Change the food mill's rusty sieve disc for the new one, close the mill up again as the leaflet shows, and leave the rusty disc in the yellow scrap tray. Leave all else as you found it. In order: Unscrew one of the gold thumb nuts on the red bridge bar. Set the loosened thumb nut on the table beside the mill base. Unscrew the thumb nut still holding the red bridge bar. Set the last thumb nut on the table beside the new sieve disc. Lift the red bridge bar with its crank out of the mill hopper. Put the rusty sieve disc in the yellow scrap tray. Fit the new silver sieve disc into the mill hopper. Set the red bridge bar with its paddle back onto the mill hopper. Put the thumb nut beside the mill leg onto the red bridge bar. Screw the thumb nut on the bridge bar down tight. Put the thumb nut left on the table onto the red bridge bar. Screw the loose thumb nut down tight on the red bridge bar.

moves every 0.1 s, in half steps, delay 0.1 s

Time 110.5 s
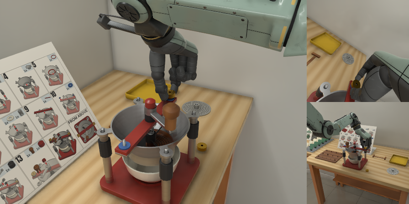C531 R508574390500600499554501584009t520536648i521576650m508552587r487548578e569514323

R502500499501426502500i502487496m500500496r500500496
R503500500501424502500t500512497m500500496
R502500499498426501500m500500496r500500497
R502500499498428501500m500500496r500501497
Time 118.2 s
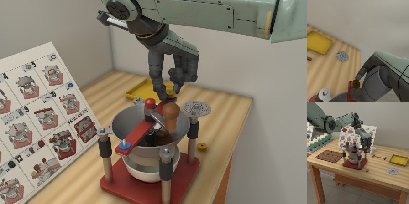C531 R508574390499600499572501569012t520534649i521579650m508552590r487548580e564509326

R500500500500460500500t500503500i500498500
R500500500500442500500t500509498i501493498m500500497r500501497
R502500499501430502500t501515496i502488496m500499496r500500496
R502500499501424502500t501514496i502487496
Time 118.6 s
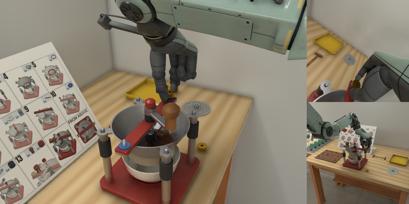C531 R508574390500600499549501587010t520535649i521577650m508552589r487548579e572518322

R500500500501424502500i502487496m500500496r500500496
R501500502501426502500m500500496
R501500502500428503500m500500496r500500497
R500500500500432503500m500500496r500501497
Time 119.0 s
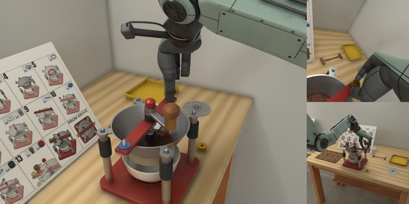C531 R508574390501600499494501600008t521537648i521576649m508552584r487549574e587528317

R500500500500436503500
R500500500498438501500t500513497m500500496r500501497
R500500500500438500500
R500500500500440503500m500501497r500501497
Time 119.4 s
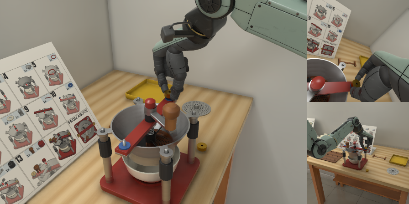C531 R508574390501600499446501584008t521537648i521576649m508552579r487550571e596531317

R501500502498440501500
R501502502498440501500
R500502500498440501500m500501499r499501499
R500500500498438501500
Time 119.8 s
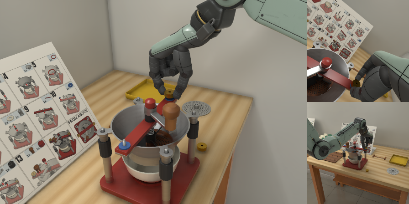C531 R508574391501600500414501551008t520537648i521576649m508553576r487551568e598531321

R500502500498434501500
R500502500499432498500
R500500500499430498500
R500500500498428501500
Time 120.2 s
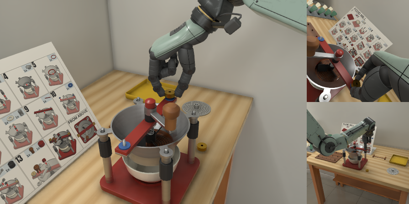C531 R508574391501600500400501503008t520537648i521576649m508554576r486551567e595526330

R497500500498430501500
R497500500499430498500
R499500498499438498500
R499500498500448500500
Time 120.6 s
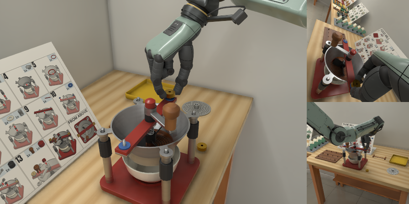C531 R508574391501600501413501450009t520537648i521576649m508554576r486551567e586515344

R498500501500452500500
R500500500500456500500
R499500498500468500500
R497500500499478498500
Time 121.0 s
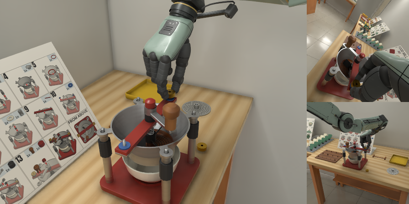C531 R508574391500600501438500422009t520537648i521576649m508554576r486551567e577501353

R500500500499480498500
R500500500502480499500
R499500498502486499500
R499500498500494500500
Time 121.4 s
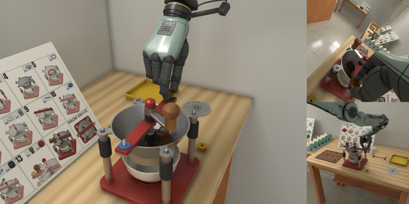C531 R508574391500600500452501412009t520537648i521576649m508554576r486551567e571489359

hold
hold
Rt500510497i502491498
R500502500500502500500t500503499i500497499
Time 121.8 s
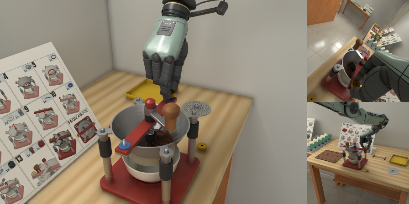C531 R508574391500600501454501411009t520537648i521576649m508554576r486551567e570486360

R500502500500504500500t500499500i500501500
R500500500500508500500
R500500500500518500500t500499500i500501500
R500500500500524500500
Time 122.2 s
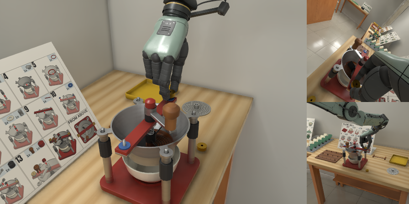C531 R508574391500600501450501413011t520535649i521577649m508554576r486551567e571490358

R500500500500528500500t500497500i499503500
R500500500500534500500t500497500i499503500
R502502499500542500500
R502502499500548500500t500498500i500501500m500499505r500498504
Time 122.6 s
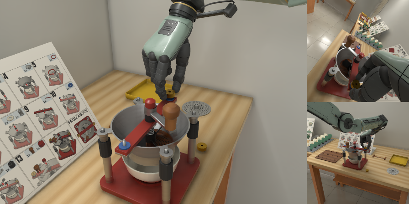C531 R508574391501600500431501428016t520532649i520580649m508554576r486551567e578503352

R502502499500554500500m500499507r500499506
R500500500501562502500i500501500m500500507r500500507
R500500500501568502500m500500503r501499507
R502500499500570500500m500498505r501499505
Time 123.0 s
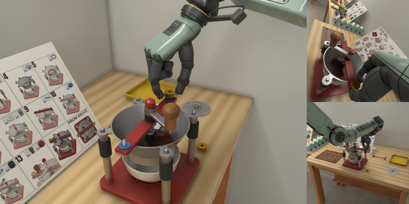C531 R508574391501600500406501465017t520531649i520582650m508553583r486550574e588517342

R500502500500570500500m500499506r501498504
R499502498501568502500
R499500498503566500500t500499500
R500500500502564499500m499501501
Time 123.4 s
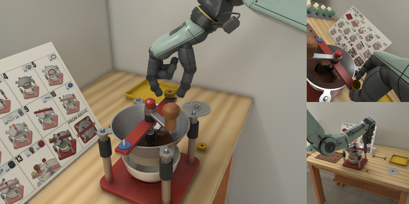C531 R508574391501600499402501518017t520531649i520582650m508552588r487548579e595527329

R498500501502562499500
R498502501503562500500
R499502498503560500500m500500501
R499502498502560499500
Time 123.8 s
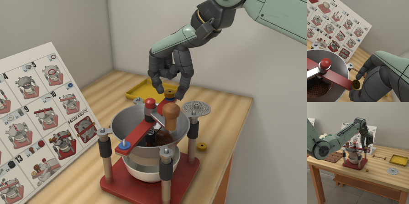C531 R508574391500600499421501562018t520530649i520582650m508552589r487548579e598531320

R500502500500560497500
R500500500500560497500
R499500498502560499500
R499502498502564499500
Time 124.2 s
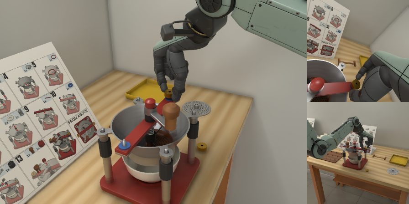C531 R508574390499600498457501590018t520530649i520582650m508552590r487548579e595531316

R500502500500568497500
R500500500500570497500
R497500500500572497500
R497500500500574497500
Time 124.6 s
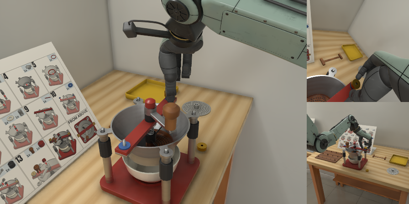C531 R508574390498600499509501600018t520530649i520582650m508552590r487548579e586527317

R499498498499574496500
R500498500499572496500
R500498500500564497500
R500498500500552497500
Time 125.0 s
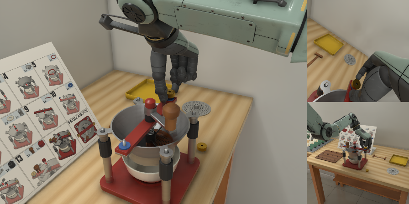C531 R508574390498600500560501580018t520530649i520582650m508552590r487548579e571517322

R500498500499530498500
hold
hold
R502498499499500498500
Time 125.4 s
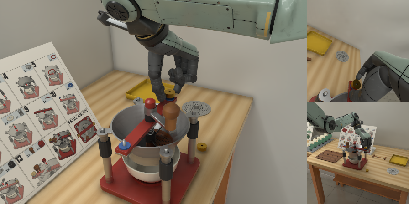C531 R508574390499600500574501567018t520530649i520582650m508552590r487548579e564509326

hold
hold
hold
hold
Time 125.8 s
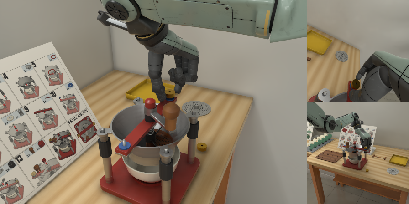C531 R508574390500600499574501567018t520530649i520582650m508552590r487548579e564509326

Rt500503500i500499500
R499500498500498500500t500505500i500497500
hold
R500500500500498500500t499504500i500497500
R500500500500496500500t499504500i500497500
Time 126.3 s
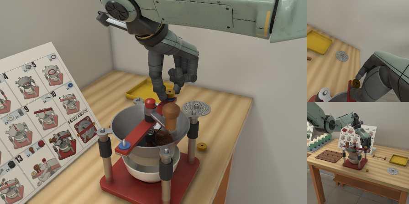C531 R508574390500600499574501568012t520534649i521580650m508552590r487548579e564509326

R500500500500490500500t499499500i500497500
R501500502500476500500t500501500i499500500
R501502502500460500500t501506499i501495499m500500498r500500499
R500500500501442502500t501512497i501489497m500500496r500500497
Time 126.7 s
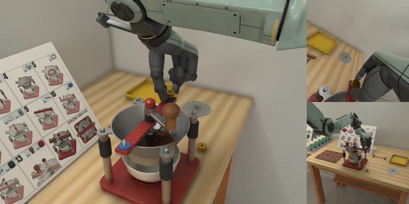C531 R508574390500600499563501577012t519535649i520579650m508552590r487548579e566512325

R502500499501428502500t501515495i502487496r500500496
R503500500500424500500t501513496m500500496
R501498502500424500500t500514496i502487496m500500496r500500497
R501498502500426503500m500500496r500500497
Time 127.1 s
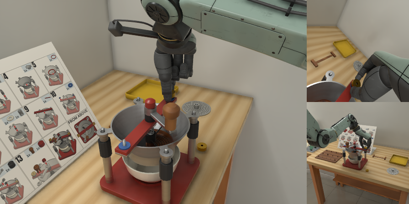C531 R508574390501600499515501599008t521538648i521577649m508552585r487548575e580524318

R500498500500428503500m500500496r500500497
R498498501501432502500m500500496r500501497
R498500501500436503500m500500496r500501497
R500500500500438503500
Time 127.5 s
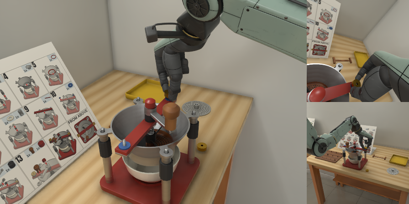C531 R508574390501600499462501592008t520538648i521576649m508553579r487549571e592530316

R498498501500438503500m500501497r499501497
R498500501498440501500
R500500500498440501500
R500500500498440501500r500502499
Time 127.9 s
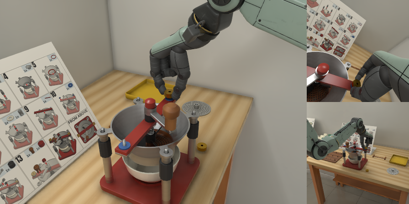C531 R508574390501600500424501565008t520538648i521576649m508553576r486550568e597531318

R498500501498440501500
R498500501498438501500
R500500500498434501500
R500500500498432501500
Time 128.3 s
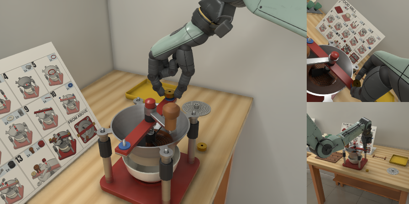C531 R508574390501600500403501523008t520538648i521576649m508553576r486552567e597529325

R498500501497430500500
R498500501499428498500
R500500500500428500500
R499500498497430500500
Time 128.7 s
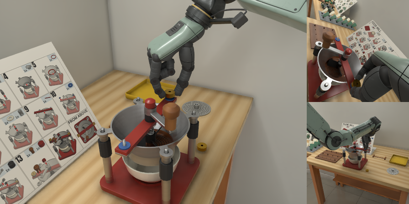C531 R508574391501600501405501469008t520538648i521576649m508553576r486552567e591521337

R497500500499438498500
R499500498499448498500
R499500498499454498500
R499500498499456498500
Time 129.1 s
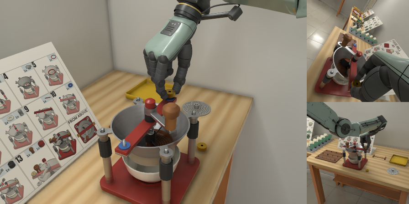C531 R508574391500600501428500431008t520537648i521576649m508553576r486552567e582509349

R499500498499466498500
R499500498500476497500
R499500498502480499500
R499500498500480500500
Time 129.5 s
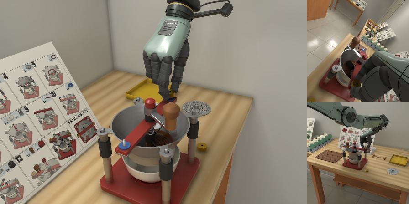C531 R508574391500600500447500415008t521538648i521576649m508553576r486552567e574496356

R499500498499484498500
R499500498500492497500
hold
hold
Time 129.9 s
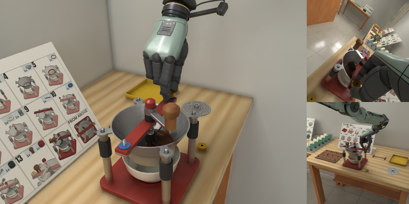C531 R508574391500600500455500411008t521538648i521576649m508553576r486552567e569484361

R500500497t499510497i501491498
R500500497500502500500t500503499i501497499
R499500498500506500500t500499500i500501500
R499502498500510500500
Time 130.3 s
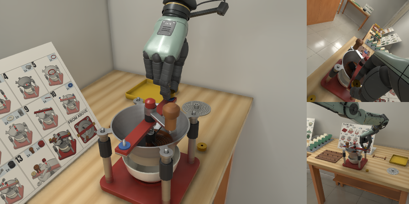C531 R508574391500600500454500411009t521536648i521577649m508553576r486552567e570487360

R499500498500518500500i500501500
R500500497500526497500t500500499i500501500
R502502499499530498500t500498500i500503500
R500502500500538500500i499502500
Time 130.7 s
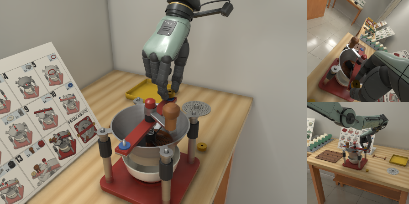C531 R508574391501600500440501420013t520534648i521578649m508553576r486552567e575498355

R500500500500546500500i500501500
R502500499500548500500i500499500
R502500499501556502500
R502502499501564502500i500499500
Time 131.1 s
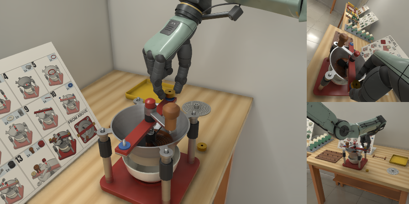C531 R508574391501600500416501445015t521533649i521579649m508553576r486552567e583511347

R502502499500568500500t500498500i500501500m500499506r500498505
R500502500500572500500t499498500i499502501m500498509r500497508
R500502500500572500500t499498500i499503501m500498509r500498509
R500500500503568500500m500500503r500499507
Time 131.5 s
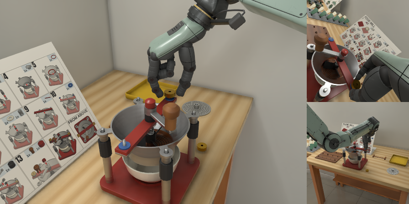C531 R508574391501600499400501496016t520531649i520581650m508552583r486549573e593523334

R500500500503566500500m500500503
R500502500502564499500m500500503r500500503
R500502500502562499500m500500503
R499500498502560499500m500501502r500500501
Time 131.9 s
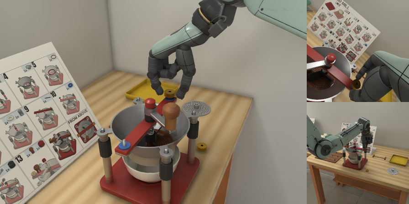C531 R508574390501600499411501545017t520531649i520582650m508551587r486549579e598530323

R499502498502560499500m500501502
R500500500502560499500
R500502500502560499500
R498502501502560499500
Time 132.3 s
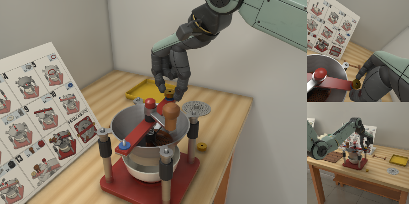C531 R508574390500600498440501580017t520531649i520582650m508552589r486549580e597531317

R498500501502560499500
R500500500500564497500
R497500500500568497500
R497500500502572496500
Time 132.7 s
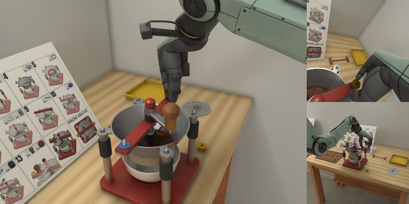C531 R508574390499600498485501599017t520531649i520582650m508552589r486549580e591530316

R500500500502574496500
R500500500500574497500
R498500501497574497500
R498498501497570497500
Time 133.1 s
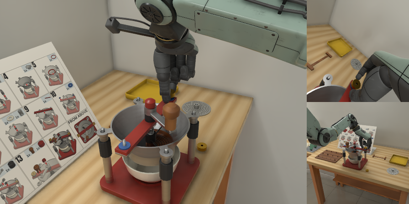C531 R508574390498600500541501591017t520531649i520582650m508552589r486549580e578522319

R500498500500560497500
R500498497500546497500
R500498497499524498500
R500498500499506498500
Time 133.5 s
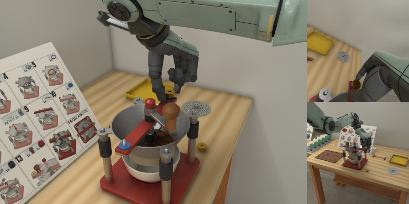C531 R508574390499600500574501568017t520531649i520582650m508552589r486549580e565510325

hold
hold
Rt500502500i501497500
Rt500505500i501494500
R500500500500498500500
